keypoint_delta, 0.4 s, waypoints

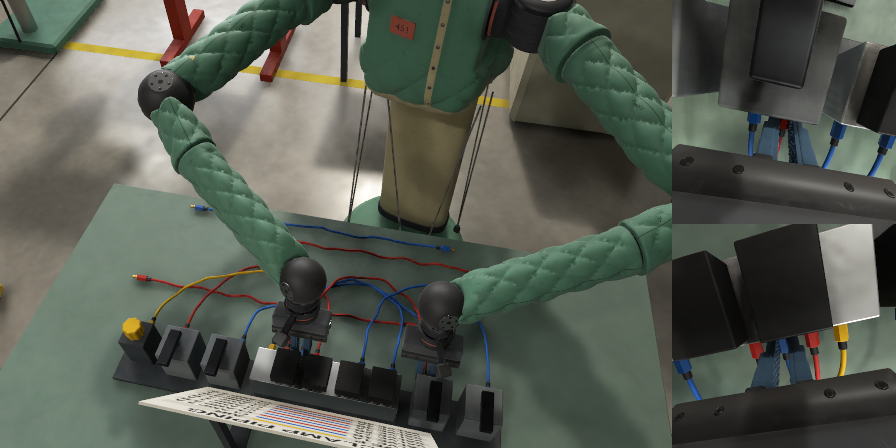R -71 1073 484, -5 97 -24, -98 0 21, 12. L 181 1074 431, -5 97 -25, -98 0 21, 12. Base. Camera 1991, 0 79 61, 100 0 0

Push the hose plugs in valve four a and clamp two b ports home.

R499500499517499496488500502 L501500499485500504514500497 B500500500
